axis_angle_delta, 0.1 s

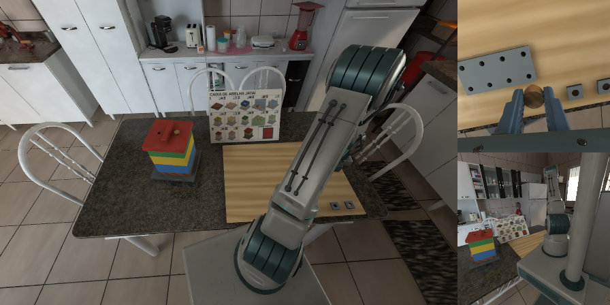R 275 -407 166, 0 -1 -100, -40 -92 1, 23. Base. Camera -4 125 837, 60 -21 -77, -33 -95 0

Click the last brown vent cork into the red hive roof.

position: 3.0 4.7 1.9; rotation: 0.98 0.18 0.05 0.3; gripper: 0.0
base: 0.0 0.0 0.0
